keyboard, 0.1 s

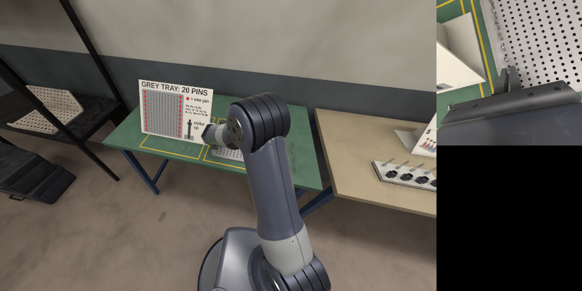R 3 630 543, 13 85 51, 97 0 -24, 7. Base. Camera 665, 0 77 64, 100 0 0

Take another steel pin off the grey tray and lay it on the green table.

> r5 x2
